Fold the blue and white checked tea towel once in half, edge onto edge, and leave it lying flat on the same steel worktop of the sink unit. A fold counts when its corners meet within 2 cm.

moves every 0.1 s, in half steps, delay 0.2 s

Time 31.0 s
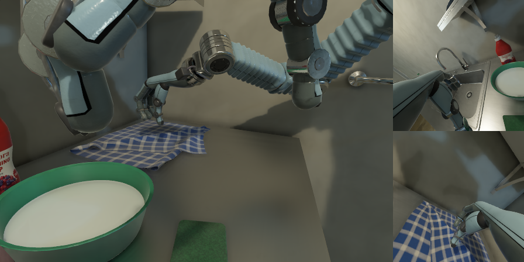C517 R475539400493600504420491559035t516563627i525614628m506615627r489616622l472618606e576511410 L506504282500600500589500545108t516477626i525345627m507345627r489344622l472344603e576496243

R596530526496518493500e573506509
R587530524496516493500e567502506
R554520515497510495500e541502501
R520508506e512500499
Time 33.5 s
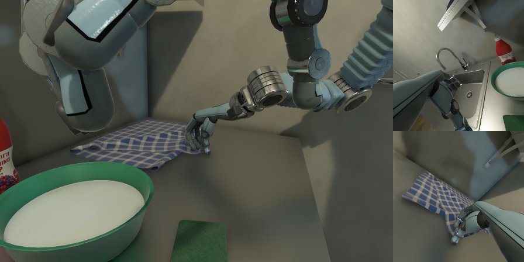C517 R506558398499600500427499569026t516568626i525609627m506610627r489610623l472612606e601517408 L506504282500600500589500545108t516477626i525345627m507345627r489344622l472344603e576495243

Ri500495500m500495500r500495500l500495500
Ri500495500m500495500r500495500l500495500
Rt500500499i500496500m500495500r500495500l500495500
Rt500506499i500496500m500495500r500495500l500495500
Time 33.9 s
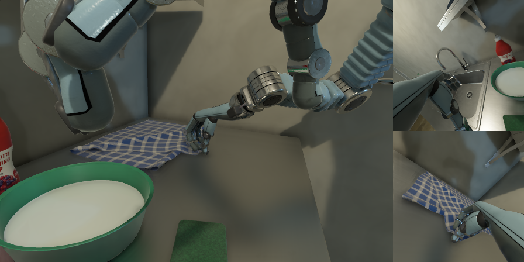C517 R506558398499600500427499569012t516575627i525603627m506603627r489604623l472606606e601517408 L506504282500600500589500545108t516477626i525345627m507345627r489344622l472344603e576495243

Rt500505500i500496500m500495500r500495500l500495500
Ri500496501m500495501r500495500l500495500
Rt500498499i500496500m500495500r500495500l500495500
Rt500498500i500495500m500495500r500495500l500495500
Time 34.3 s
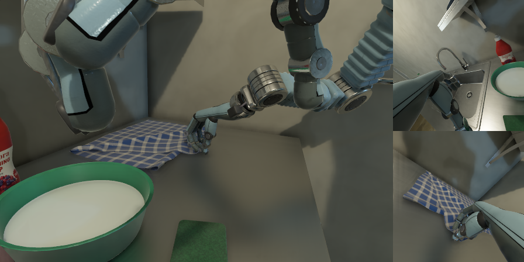C517 R506558398500600500427500568003t516578627i525598627m506596627r489596623l472598606e601517408 L506504281500600500589500545108t516477626i525345627m507345627r489344622l472344603e576495243

R502504500t500504499i500495500m500495500r500495500l500496500
Rt500504500i500496501
Ri500496501
Rt500502499i499497500
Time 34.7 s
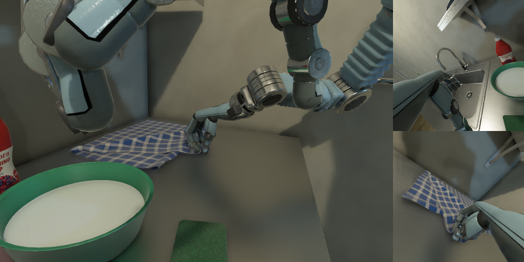C517 R506558398500600500427500569000t516577627i525593627m506591628r489590623l472593606e601517408 L506504281500600500589500545108t516477626i525345627m507345627r489344622l472344603e576495243

Rt501507498i499495499m500496499
Rt501510496i498494498
Rt501510497
hold
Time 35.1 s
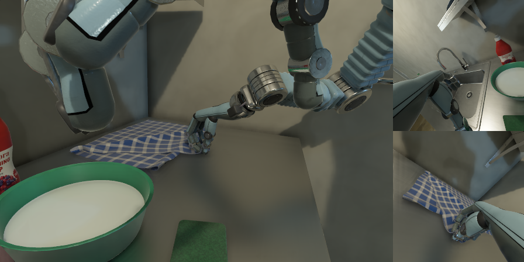C517 R506558398500600500427500568000t516577627i525591628m507591628r489590623l472593606e601517408 L506504282500600500589500545108t516477626i525345627m507345627r489344622l472344603e576495243

R498504502
R491490508
R479474517
R467454526m499496498
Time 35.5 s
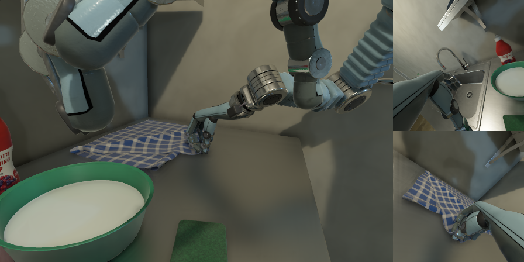C517 R505557398500600500427500569000t516578627i525591628m507591628r489590623l472593606e600516409 L506504282500600500589500545108t516477626i525345627m507345627r489344622l472344603e576495243

R460440533
R457432540500502500500e455472526
R459428546500504500500
R460428552500506500500
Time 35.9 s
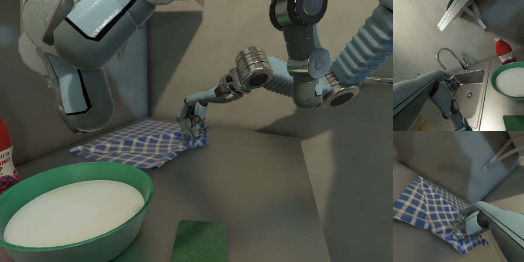C517 R498547404500600500427500569000t516578627i525591628m506591628r489590623l472593606e595514411 L506504282500600500589500545108t516477626i525345627m507345627r489344622l472344603e576495243

R461432556502508502500
R459452566505506503500
R459474576508504507500
R459486583508502509500e496478517
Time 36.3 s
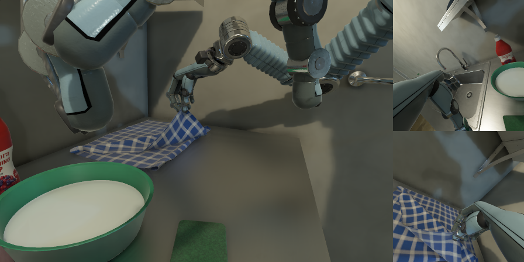C517 R489533416500600500431500572000t516578627i525591628m506591628r489590623l472593606e585508416 L506504282500600500589500545108t516477626i525345627m507345627r489344622l472344603e576495243

R459492585508500509500e495478515
R457500583508500509500e490484510
R452504580508500509500
R445510575508500509500
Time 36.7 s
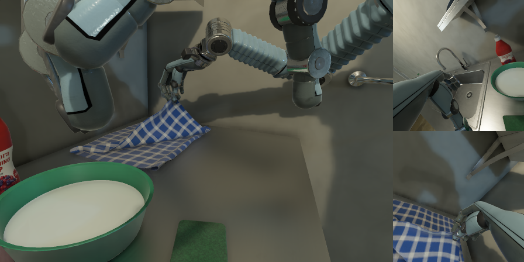C517 R480530435496600505431493572000t516578627i525591628m506591628r489590623l472593606e582502420 L506504282500600500589500545108t516477626i525345627m507345627r489344622l472344603e576495243

R439514570508500509500
R436520565508500509500
R438522556508500507500
R462516533
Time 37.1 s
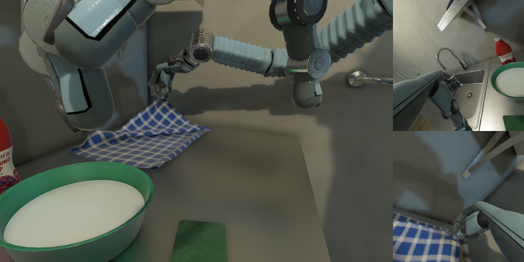C517 R467532452491599509432487572000t516578627i525591628m506591628r489590623l472593606e575500419 L506504282500600500589500545108t516477626i525345627m507345627r489344622l472344603e576496243

R488504509505500503500
hold
hold
hold
